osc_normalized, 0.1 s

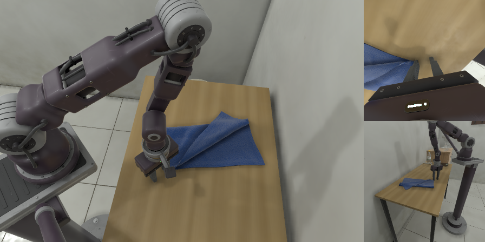R 324 -105 778, 0 0 -100, -100 -3 0, 34. Camera 171 -367 1502, 38 42 -83, 78 -63 3

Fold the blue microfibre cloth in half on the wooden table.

[0.042, 0.007, 0.063, 0.002, -0.003, 0.022, 0.38]
